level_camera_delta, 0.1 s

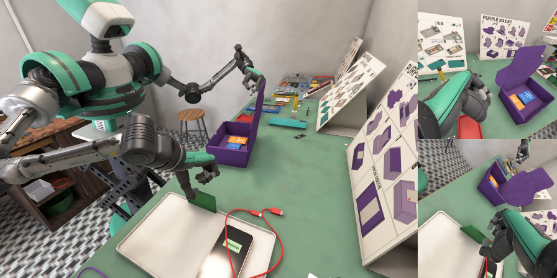R -43 332 338, 23 97 -12, 47 0 88, 11, tips 17 28 106, 17 66 107, 6 43 74, -10 40 66, -22 39 60. L 167 238 810, -36 71 -61, -86 0 51, 0, tips 21 -44 81, 17 -48 124, 6 -43 75, -10 -40 67, -22 -38 60. Base. Camera 395, -4 49 87, 100 8 0

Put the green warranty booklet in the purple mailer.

R499510500500500500501t500500500i499501500m500500500r500500500l500500500 L500500500t501500500i500500500m500500500r500500500l500500500
